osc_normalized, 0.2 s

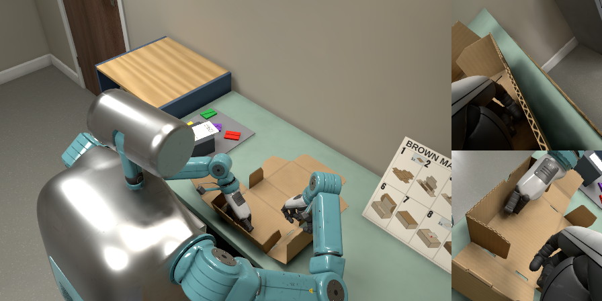R 471 -155 101, -3 -28 -96, 9 96 -28, 28, tips 17 17 106, 16 76 107, 6 44 74. L 401 33 -3, 0 4 -100, -2 100 4, 24, tips 15 -20 106, 17 -75 105, 6 -43 73. Base. Camera -238 -596 1146, 50 54 -67, 73 -68 0

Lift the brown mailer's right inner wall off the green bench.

[0.001, -0.013, -0.005, 0.011, 0.003, -0.001, 0.44, 0.000, 0.000, 0.000, 0.001, -0.018, 0.001, 0.000, 0.000, 0.000, 0.000, 0.000, 0.000, 0.000, 0.000, 0.000, 0.44, 0.000, 0.000, 0.000, 0.000, 0.000, 0.000, 0.000, 0.000, 0.000, 0.000, 0.000, 0.000]
